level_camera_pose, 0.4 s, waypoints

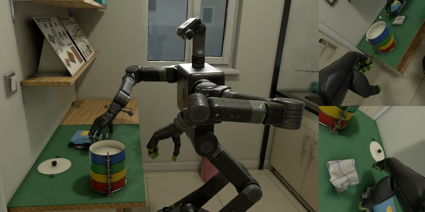R -281 610 1318, -19 97 16, -65 0 -76, 96, tips 15 -11 123, 21 102 125, 4 106 125, -12 107 122, -28 102 104. L 34 455 850, -1 100 0, 92 1 -38, 50, tips 15 -15 125, 21 -79 126, 4 -80 125, -13 -79 122, -27 -82 109. Base. Camera 700, 1 31 95, 100 -3 0
R430652580481597516435500424096t500500500i500500500m500500500r500500500l500500500 L509614463499600500592501462050t500500500i500500500m500500500r500500500l500500500 B500500500

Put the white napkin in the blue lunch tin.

R431653577483598512444501417063t500522501i500484499m500480500r500482500l501486505 Ll500501500
